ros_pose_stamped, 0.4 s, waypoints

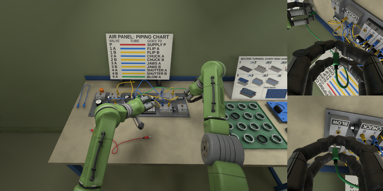R 656 -270 170, 29 5 -96, -18 98 0, 0, tips 18 -6 146, 18 7 146, -18 12 147, -18 -12 147. L 556 -24 237, 65 -58 -48, 4 66 -75, 0, tips 18 6 146, 18 -7 146, -18 -9 147, -18 15 147. Base. Head 0 46. Camera 115 -1 749, 70 0 -72, 0 -100 0
right_pose: {position: {x: 0.6558, y: -0.2697, z: 0.1701}, orientation: {x: -0.089, y: 0.985, z: 0.014, w: 0.149}}
right_gripper: {position: 0.0000}
right_thumb: {thumb_x: 0.0184, thumb_y: -0.0058, thumb_z: 0.1458}
right_index: {index_x: 0.0184, index_y: 0.0067, index_z: 0.1457}
right_middle: {middle_x: -0.0184, middle_y: 0.0121, middle_z: 0.1472}
right_ring: {ring_x: -0.0184, ring_y: -0.0119, ring_z: 0.1473}
left_pose: {position: {x: 0.5564, y: -0.0237, z: 0.2367}, orientation: {x: -0.124, y: 0.852, z: -0.390, w: 0.327}}
left_gripper: {position: 0.0000}
left_thumb: {thumb_x: 0.0183, thumb_y: 0.0060, thumb_z: 0.1460}
left_index: {index_x: 0.0184, index_y: -0.0066, index_z: 0.1460}
left_middle: {middle_x: -0.0184, middle_y: -0.0094, middle_z: 0.1466}
left_ring: {ring_x: -0.0184, ring_y: 0.0146, ring_z: 0.1472}
base: {forward: 0.0000, left: 0.0000, turn_left: 0.000}
head: {pan: 0.000, tilt: 0.798}

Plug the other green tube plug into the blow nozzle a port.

right_pose: {position: {x: 0.6556, y: -0.2696, z: 0.1703}, orientation: {x: -0.089, y: 0.985, z: 0.014, w: 0.149}}
right_thumb: {thumb_x: 0.0184, thumb_y: -0.0025, thumb_z: 0.1443}
right_index: {index_x: 0.0184, index_y: 0.0024, index_z: 0.1437}
right_middle: {middle_x: -0.0184, middle_y: 0.0026, middle_z: 0.1440}
right_ring: {ring_x: -0.0184, ring_y: -0.0027, ring_z: 0.1441}
left_pose: {position: {x: 0.5627, y: -0.0355, z: 0.1952}, orientation: {x: -0.056, y: 0.923, z: -0.179, w: 0.337}}
left_gripper: {position: 0.0006}
left_thumb: {thumb_x: 0.0183, thumb_y: 0.0034, thumb_z: 0.1448}
left_index: {index_x: 0.0184, index_y: -0.0019, index_z: 0.1440}
left_middle: {middle_x: -0.0184, middle_y: -0.0026, middle_z: 0.1441}
left_ring: {ring_x: -0.0184, ring_y: 0.0047, ring_z: 0.1434}
base: {forward: -0.0002, left: -0.0001, turn_left: 0.000}
